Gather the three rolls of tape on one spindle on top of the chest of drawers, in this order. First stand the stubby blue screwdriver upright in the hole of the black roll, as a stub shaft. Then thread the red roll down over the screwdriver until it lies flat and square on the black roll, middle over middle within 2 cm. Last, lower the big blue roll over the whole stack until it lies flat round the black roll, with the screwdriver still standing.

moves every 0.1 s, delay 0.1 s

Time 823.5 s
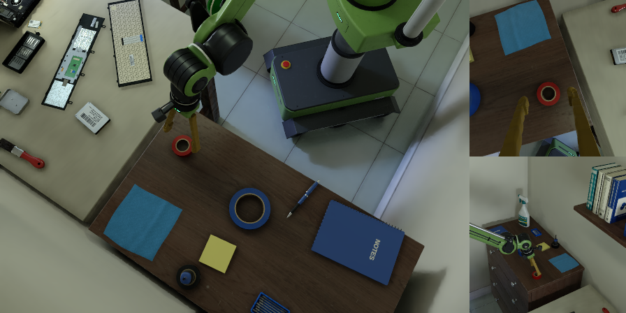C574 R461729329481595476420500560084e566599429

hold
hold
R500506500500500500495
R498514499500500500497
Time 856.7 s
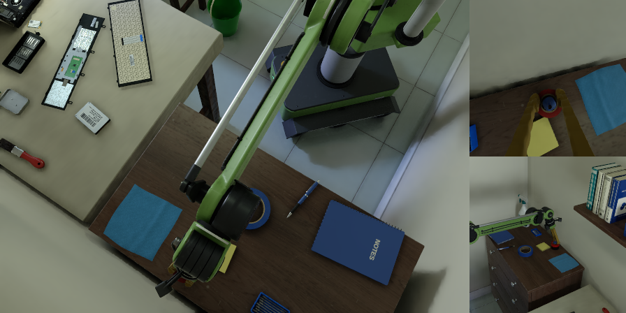C574 R465731239471594483421487559035e556659374

R499520498496500493500
R496519500492500487500
R496518499490500486500
R496518500489500485500
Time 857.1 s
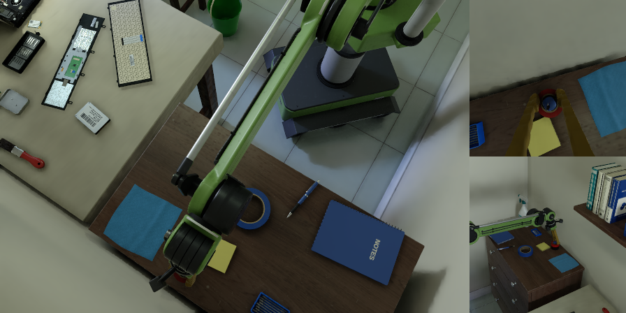C574 R465731240482595475420500560037e554658376

R496519500490500486500
R498519499497500495500
R500520497505501505500
R503519495510501512500
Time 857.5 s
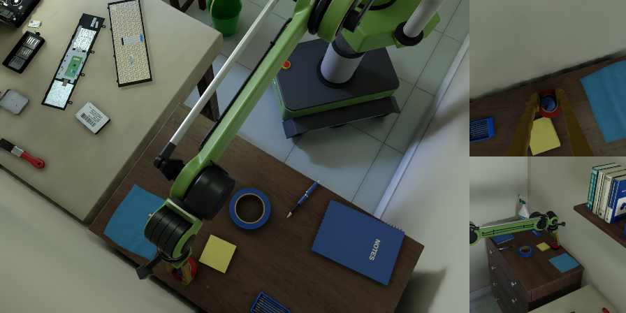C574 R464731240490594469420511559035e551655379

R502518496511501513500
R502518495512500515500
R502519496511500514500
R501520496504500505500
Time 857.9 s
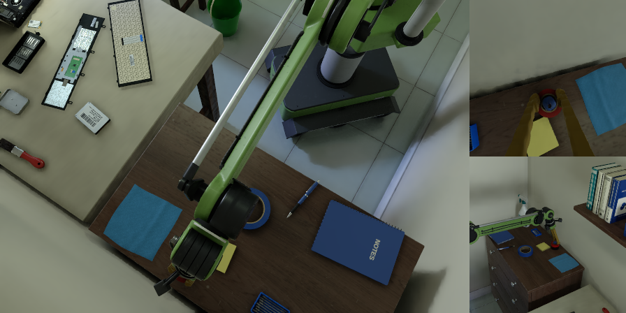C574 R465731240472594482421488560035e556659374

R498520497496500494500
R496519499491500488500
R497518498490500487500
R496518499490500485500
